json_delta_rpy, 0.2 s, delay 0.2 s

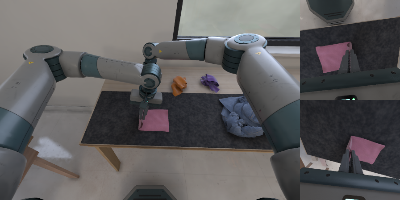R 595 29 120, -31 16 -94, -2 -99 -16, 8. L 485 39 115, 0 16 -99, 3 99 16, 4. Base. Head 0 49. Camera 135 0 645, 66 0 -76, 0 -100 0

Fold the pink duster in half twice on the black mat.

{"right": {"position": {"x": -0.8, "y": -24.0, "z": -12.1}, "rotation": {"roll": 2.0, "pitch": -0.3, "yaw": 0.0}, "grip": 0.04}, "left": {"position": {"x": -1.6, "y": -25.1, "z": -12.1}, "rotation": {"roll": 2.0, "pitch": -0.4, "yaw": 0.0}, "grip": 0.04}}
